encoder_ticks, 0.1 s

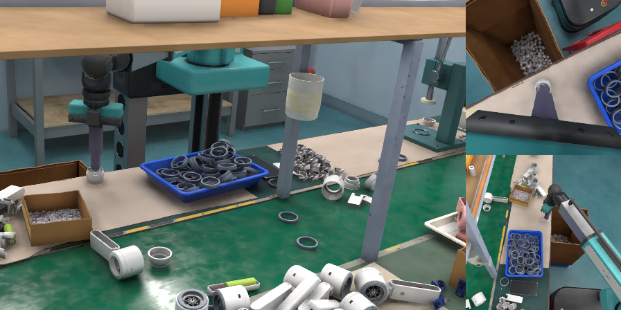R joints 56 89 195 0 -89 -21, 445 -596 801, 0 0 -100, 58 82 0, 0. Torso joints 555. Camera 1776 -1186 1423, -73 57 -37, 58 81 10
2690,3066,195,2047,1030,1808,0,555

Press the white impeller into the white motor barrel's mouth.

2690,3062,195,2048,1034,1807,0,555
